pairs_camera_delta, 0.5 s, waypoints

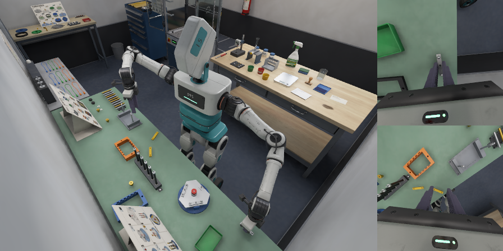R -347 -109 1271, 0 70 71, 10 -71 70, 43. L 291 512 975, 0 71 71, 73 -48 48, 14. Base. Camera 1935, 0 -70 -71

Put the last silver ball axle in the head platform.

R: position x=+0 y=+0 z=+0 | L: position x=+0 y=-37 z=-38 rotation rx=+0.1 ry=+0.0 rz=+0.0 grip=-13 | base forward=+0 left=+0 turn_left=+0.0
